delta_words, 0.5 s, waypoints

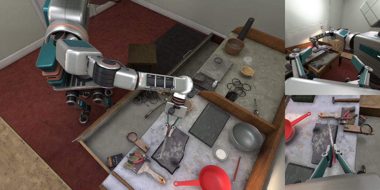R 140 834 336, -18 85 -50, -95 -2 32, 8. L -63 519 1103, -12 7 -99, -97 19 13, 144. Camera 1007, 1 83 56, 100 -1 0

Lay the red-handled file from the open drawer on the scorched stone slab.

R right 38 down 35 near 20 ccw 3 tipright 1 close 4 L right 0 tipaway 0
